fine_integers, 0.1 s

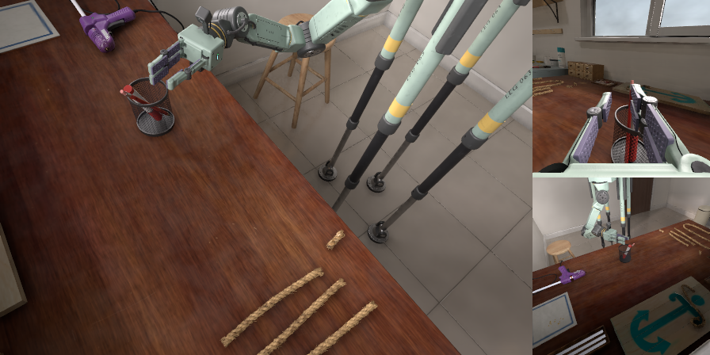R 642 323 882, 32 94 5, 94 -33 10, 30. Camera 409 791 1312, 0 -54 -84, -98 -16 10
64226,32283,88235,-13723,-10851,-15495,2956

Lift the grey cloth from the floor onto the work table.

63837,31210,88435,-13728,-10863,-15465,3456
